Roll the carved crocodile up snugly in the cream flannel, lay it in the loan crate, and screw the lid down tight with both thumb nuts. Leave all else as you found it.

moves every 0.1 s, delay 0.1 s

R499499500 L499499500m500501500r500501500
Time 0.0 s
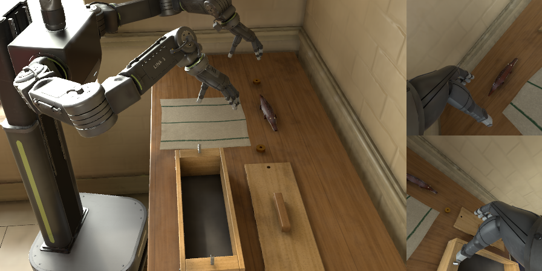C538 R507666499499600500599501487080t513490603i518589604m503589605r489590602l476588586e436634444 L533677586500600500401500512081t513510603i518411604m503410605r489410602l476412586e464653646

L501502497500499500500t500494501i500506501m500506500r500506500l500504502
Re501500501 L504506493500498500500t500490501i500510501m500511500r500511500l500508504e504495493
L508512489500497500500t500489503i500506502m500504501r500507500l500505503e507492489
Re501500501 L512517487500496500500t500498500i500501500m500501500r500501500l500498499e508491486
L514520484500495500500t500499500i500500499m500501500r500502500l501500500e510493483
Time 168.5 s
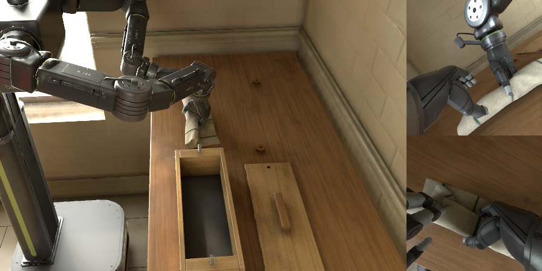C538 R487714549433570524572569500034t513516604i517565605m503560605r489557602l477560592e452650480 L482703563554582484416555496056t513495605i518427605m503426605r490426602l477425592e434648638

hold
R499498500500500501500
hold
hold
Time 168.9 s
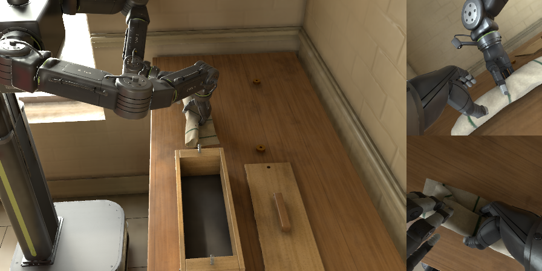C538 R487713549432569525571571499033t513516604i517565605m503560605r489557602l477560592e453649481 L483703563556581484418557497056t513495605i518427605m503426605r490426602l477425592e433649638

hold
R499499499 L498502499500500498500
Re501496502 L498504498499499496500e497513498
L498506498499499494500e495519498
R500498499e502492503 L499507498500499492500e494523497
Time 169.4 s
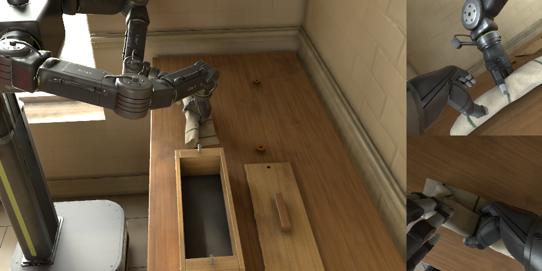C538 R487713549431568525571571499033t513517604i517565605m503560605r489557602l477560592e453649481 L483704562558579483419559496056t513495605i518427605m503426605r490426602l477425592e433652637

R500498499 L499509498500499492500e493524497
L499509498500498492500e492525496
R500497499 L499509498500498492500e491525496
L500509498500499493500e491524496
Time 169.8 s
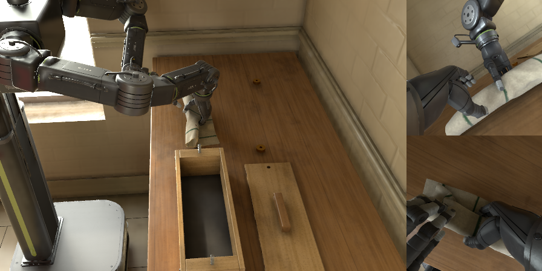C538 R487713549431569525571571499033t513517604i517565605m503560605r489557602l477560592e453647481 L484707562566574485425566495056t513495605i518427605m503426605r490426602l477425592e430660637

L500509498500499494500e491521497
R499498500 L501508499500499495500e492518497
L502507499e493514498
L504506500e494512499
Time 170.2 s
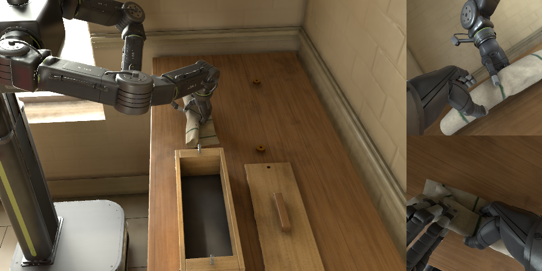C538 R487713549431569525571571499033t513517604i517565605m503560605r489557602l477560592e453647481 L484710561570570485429570494056t513495605i518427605m503426605r490426602l477425592e427666636

L507505500e495510499
L509505501e495508499
L511504501e496507499
L511503501e496506499
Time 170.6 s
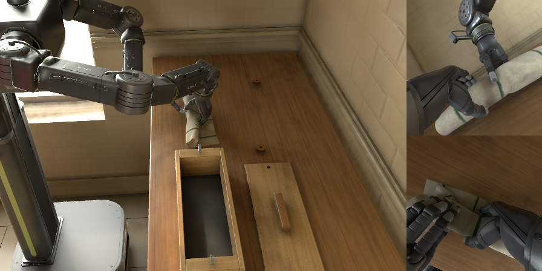C538 R487712549431569525571571499033t513517604i517565605m503560605r489557602l477560592e453647481 L487712561571569486429571494056t513495605i518427605m503426605r490426602l477425592e426669635

L508501501
hold
hold
hold
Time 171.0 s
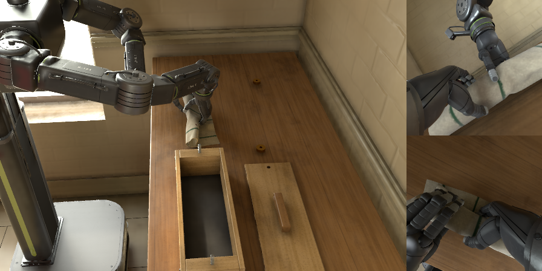C538 R487713549431569525571571499033t513517604i517565605m503560605r489557602l477560592e453647481 L490712562571569485430571494056t513495605i518427605m503426605r490426602l477425592e425670635

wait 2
Lt500498500i500502500m500503500r500503500l500502500
Lt500492500i500508500m500508500r500508500l500508500
Lt500489500i500511500m500512500r500512500l500511500
Lt500489500i500511500m500512500r500512500l500511500
Lt500490500i500512500m500512500r500512500l500511500
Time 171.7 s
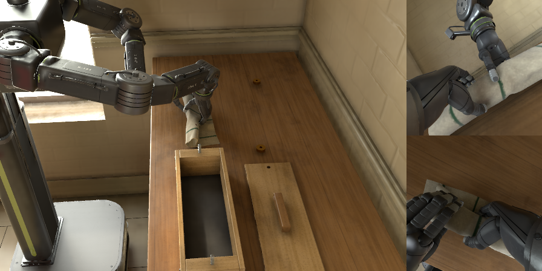C538 R487712549431569525571571499033t513517604i517565605m503560604r489557602l477560592e453647481 L490712562571569485429571494036t513486605i518437606m503438605r490437602l477436592e425670635

Lt500490500i500513500m500512500r500512500l500511500
Rt500512498 Lt500489500i500506500m500505500r500505500l500505500
Lt500498499i500506499m500506499r500505500l500505500
Lt501493499i500506499m500504499r500507500l500507500
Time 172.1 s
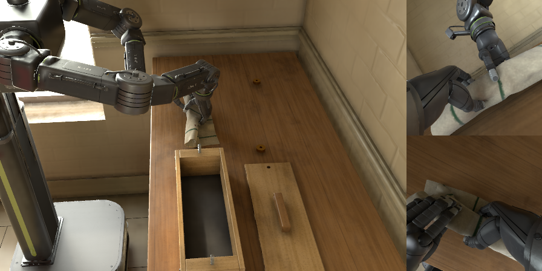C538 R487712549431568525571571499032t513517604i517564605m503560604r489557602l476560592e453647481 L490712562571569485430571494027t512483606i518444606m503444606r490447602l477445592e425670635

Lt501488497i500509498m500506498
Lt501482496i500510497m500506498
Lt501481496
Li499509497
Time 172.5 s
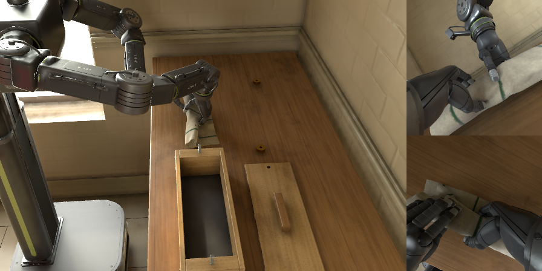C538 R487713549431568525570571499032t513517604i517564605m503560604r489557602l477560592e453647481 L490712562571569485430571494025t513485605i518447606m503447606r490451603l476451592e425670635

hold
hold
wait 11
Rt500509499i500493499m500501500r500501500l500501500
Rt500499501i500501500m500508501r500509501l500505501
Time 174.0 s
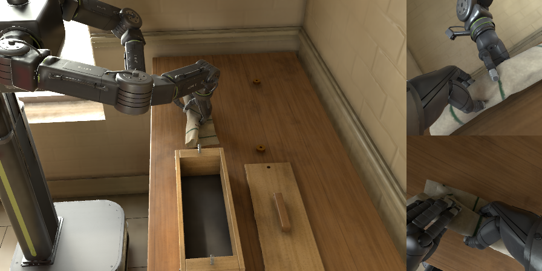C538 R487712549431568525570571499032t513517604i517564605m503560604r489557602l477560592e453647481 L490712562571569485430571494025t513485605i518447606m503447606r489451603l476451592e425670635

Rt500488501i500510500m500515501r500515501l500516500
Rt500484501i500513500m500516501r500518499l500517498
Rt500486500i500512500r500511499 Li500510497l500501500
Ri500505499r500507499l501504498 Lr500502499l500502500
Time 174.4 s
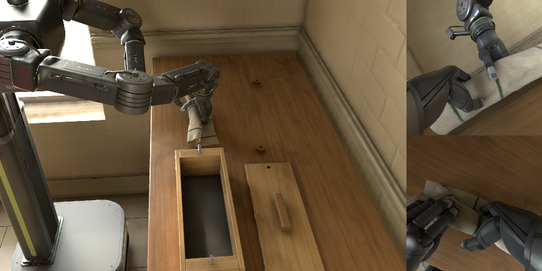C538 R487712549431568525571571499060t513504605i518577606m503576606r489575602l477576591e453647481 L490712562571569485430571494019t513480604i518447606m503449605r490453603l476451592e425670635

Rl500504499
Ri500499500
Rl499504499 Lr500501500
Rl500501500
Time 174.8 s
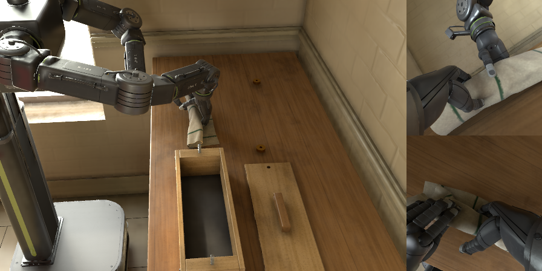C538 R487712549431569525571571499064t513501605i518577605m503578606r489578602l477580590e453647481 L490712562571569485430571494019t513480604i518448606m503449605r490454602l476452592e425670635

R499499499
R500497498
R502495497l500499500
R506491495
R509488492e502489502
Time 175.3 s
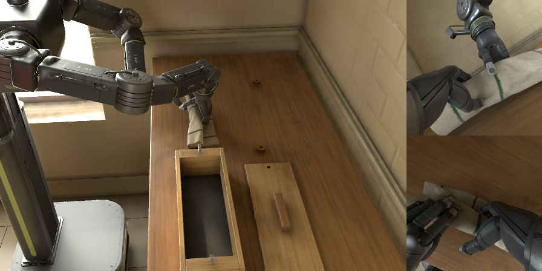C538 R488711548431569525571571500064t513501605i517577605m503578606r489578602l477579590e453646481 L490712562571569486430571494019t513480604i518448606m503449605r490455602l476452592e425670635

R513485488l500499501e503486502
R514484484e503484500
R515485482e502485499 Lt501486497
R513487484l500501500e502487501
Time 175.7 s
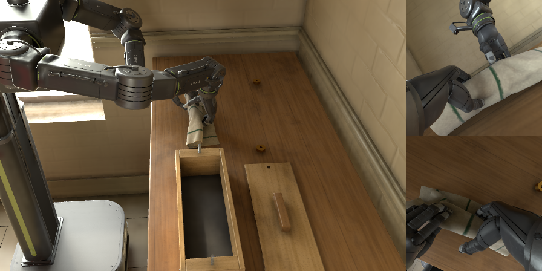C538 R493707544431568525571571500064t513501605i517577605m503578606r489578602l477578591e454641480 L490712562571569485429571494019t513480604i518448606m503449605r490455602l476452592e425670635

R508491489
Lm500503499
hold
hold
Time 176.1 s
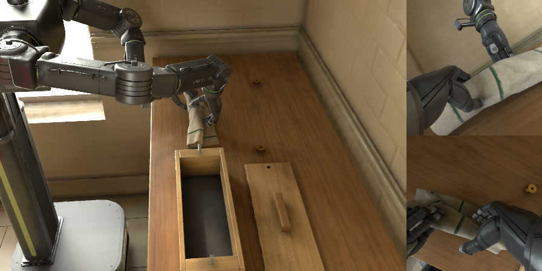C538 R495705541431569525571571499064t513501605i517577605m503578606r489578602l477578590e454639480 L490712562571569486430571494019t513480605i518448606m503449605r490455602l476452592e425670635

Lr500501500
Rt500498500i500502500m500502500r500502500l499502499
R499497498500498497500 L499499500499500503500
R500495495500496494500i500502500 L500499500499501506500e498501504
R500492492500494491500 L500498500499501510500e496502506
R500491490500493489500 L499498499499501512500
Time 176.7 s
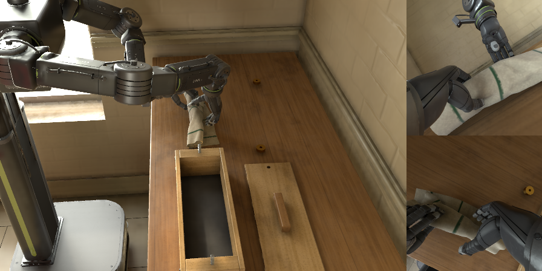C538 R495704540435573522575566503068t513499605i518579605m503580606r489580602l477578591e454638478 L490713562565574485425565494019t513480605i518448606m503449605r490455602l476453592e425670636

R500489489500493487500 L500497500499501513500
R500489489500493486500 L500497499499501514500
R499490489500493485500 L501498500499501516500
R498490490500494484500 L501498500498501517500
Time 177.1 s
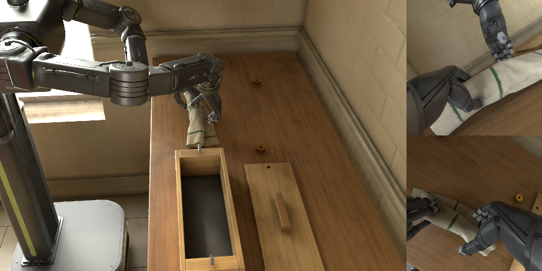C538 R496701536446582517584553509068t513499605i518580605m503580606r489580602l477578591e452634471 L490713562552583483415552494019t513479605i518448606m503449605r490455602l476453592e425668638

R496490490501495483500 L501498500498501518500
R495490491501496482500e492486477 L501498500498501519500e509481502
R494491492502497481500 L501498500498501520500
R492492493502498480500 L502498500498501520500
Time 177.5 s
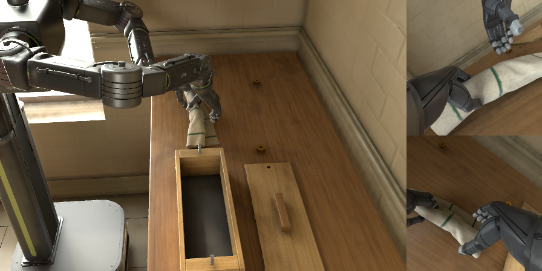C538 R496698533463592516593535513068t513499605i518580605m503580606r489580602l477578591e450630463 L490713562534592481406533494018t513479604i518447606m503449605r490455602l477453592e427663639

R488493493503499480500 L502498500498502520500
R485492494503500479500 L502497500498502521500
R482494496504500479500 L501498500498501521500
R481495498504500479500 L501498501497501522500e511480495
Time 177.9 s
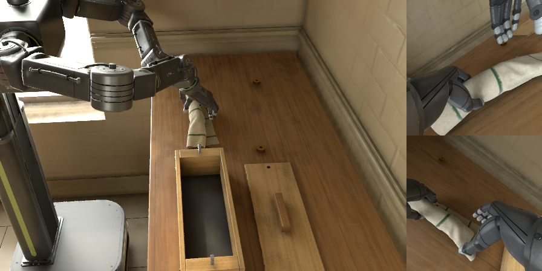C538 R493697531483597518598515514068t513499605i518580605m503580606r489580602l477578591e445628454 L490713561514597479401514495018t513479604i518447606m503449605r490455602l477453592e430658638

R482497500503500478500 L502498501497501522500
R483498502503501478500 L503498501497501522500
R483500506503501478500e496517494 L502499500497501522500
R484502508503501478500 L502498500497501521500
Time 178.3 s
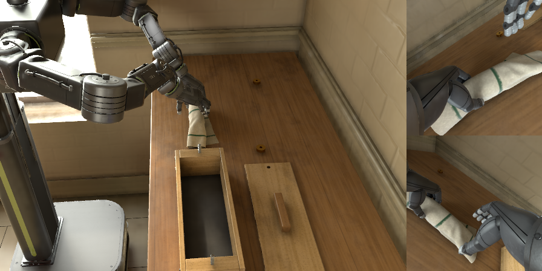C538 R488696532510597522598487513068t513499605i518580605m503580606r489580602l477578591e442632449 L490713561487596475401486496018t513479604i518447606m503449605r490455602l477453592e433652636

R484503511502501478500 L502498500497501521500
R485503512502502479500 L501498500497501521500
R488504513502502479500 L501499500497501520500i499510497
R491505513502503480500 L501498501497500520500e509496484
